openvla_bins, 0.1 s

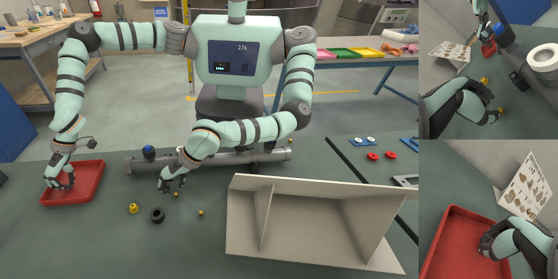R -451 144 605, 0 76 65, -47 58 -67, 5, tips 13 30 104, 20 47 105, 5 48 106. L -105 142 568, 0 76 65, 94 -22 26, 24, tips 13 -21 105, 20 -58 105, 5 -58 105. Base. Camera 528, 0 -76 -65

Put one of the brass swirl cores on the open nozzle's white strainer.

128 128 128 128 128 128 0 128 128 128 128 128 128 128 128 128 128 128 128 128 128 128 75 128 128 128 128 128 128 128 128 128 128 128 128
